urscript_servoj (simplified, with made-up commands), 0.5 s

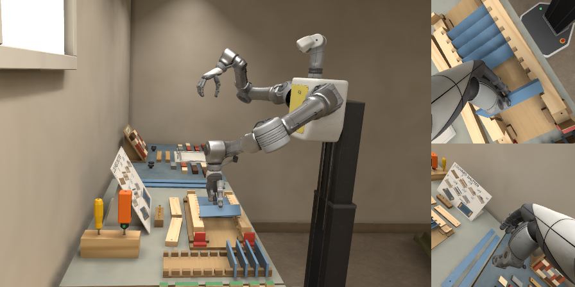R joints 40 77 -2 139 83 -96 50, 503 -324 1366, 0 1 -100, 98 21 0, 62, tips 12 12 134, 25 90 136, 6 89 136, -11 90 131. L joints 57 50 -85 113 64 -79 -8, 502 237 944, -7 69 -72, -2 72 69, 3, tips 17 -40 134, 26 -58 136, 7 -60 135, -11 -47 60. Torso joints 906. Base. Camera 748 1664 1475, -14 -97 -18, -99 14 6
right: servoj([0.6955, 1.3389, -0.0268, 2.4261, 1.4476, -1.6835, 0.8803])
right: rq_move(104)
right: set_thumb([0.012, 0.012, 0.134])
right: set_index([0.025, 0.090, 0.136])
right: set_middle([0.006, 0.089, 0.136])
right: set_ring([-0.011, 0.090, 0.131])
left: servoj([0.9952, 0.8716, -1.4752, 1.9765, 1.1177, -1.3788, -0.1348])
left: rq_move(247)
left: set_thumb([0.017, -0.040, 0.134])
left: set_index([0.026, -0.058, 0.136])
left: set_middle([0.007, -0.060, 0.135])
left: set_ring([-0.011, -0.047, 0.060])
set_torso([0.906])
set_base([0.000, 0.000, 0.0000])

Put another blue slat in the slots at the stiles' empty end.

right: servoj([0.6961, 1.3387, -0.0276, 2.4262, 1.4472, -1.6838, 0.8804])
right: rq_move(103)
left: servoj([0.9528, 0.9000, -1.4677, 1.9684, 1.0728, -1.3166, -0.1291])
left: rq_move(255)
left: set_thumb([0.018, -0.053, 0.129])
left: set_index([0.024, -0.051, 0.134])
left: set_middle([0.006, -0.054, 0.132])
set_base([0.000, 0.000, -0.0004])
